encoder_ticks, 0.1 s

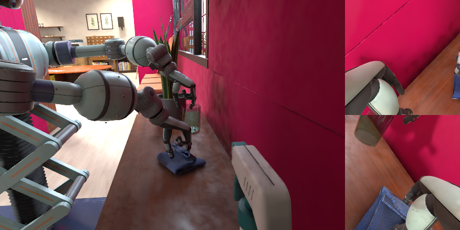R joints 84 42 -100 88 -123 46 -145, 656 -196 639, 6 -12 -99, 91 42 1, 25, tips 16 21 125, 15 78 126, 6 43 72, -10 41 63. L joints 94 10 -97 66 68 -60 51, 694 -28 750, -1 0 -100, -97 25 1, 17, tips 15 -24 124, 15 -70 125, 6 -43 74, -10 -40 66. Torso joints 164. Camera 616 -838 974, 3 95 -31, 100 -5 -4
3002,2520,913,3053,646,2571,401,25,16,21,125,15,78,126,6,43,72,-10,41,63,3114,2156,948,2800,2816,1368,2623,17,15,-24,124,15,-70,125,6,-43,74,-10,-40,66,164

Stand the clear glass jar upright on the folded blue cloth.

3017,2517,917,3050,666,2584,388,34,15,14,125,14,80,125,6,44,75,-10,40,65,3120,2151,940,2796,2784,1318,2731,17,15,-24,124,15,-70,125,6,-43,74,-10,-40,65,164
